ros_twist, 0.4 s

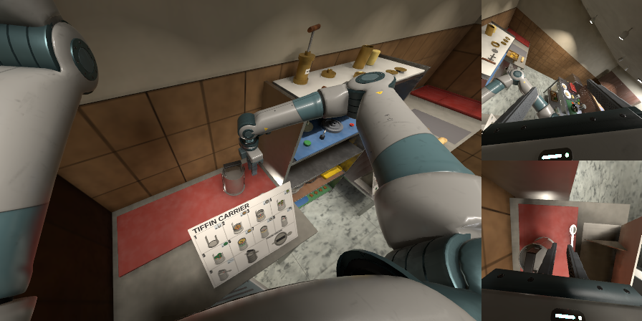R 567 -195 223, 3 -13 -99, -99 -14 -1, 26. L 341 -89 990, -23 -94 -25, -63 -5 77, 128. Head -15 48. Camera 133 -23 806, 64 -17 -74, -26 -97 0

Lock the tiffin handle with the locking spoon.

right_twist: {linear: {x: -0.076, y: -0.027, z: -0.136}, angular: {x: -0.32, y: -0.05, z: 0.12}}
right_gripper: {position: 0.026}
left_twist: {linear: {x: 0.001, y: 0.001, z: 0.000}, angular: {x: 0.00, y: 0.00, z: 0.00}}
left_gripper: {position: 0.128}
head: {pan: 0.00, tilt: 0.00}
